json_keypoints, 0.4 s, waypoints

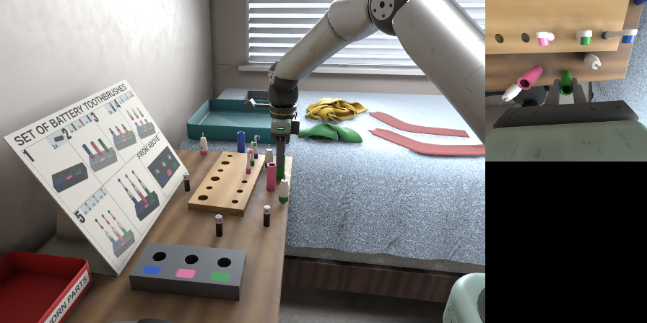R 432 -480 61, 0 0 -100, 0 -100 0, 23. Base. Camera 386 398 467, 15 -89 -43, -99 -17 -1
{"arm": {"points": [432.2, -479.8, 181.2, 432.1, -458.5, 61.2, 432.0, -501.2, 61.2]}, "base": [0.0, 0.0, 0.000]}

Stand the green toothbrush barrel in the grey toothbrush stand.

{"arm": {"points": [432.2, -479.4, 198.2, 432.2, -469.3, 78.2, 432.2, -489.4, 78.2]}}
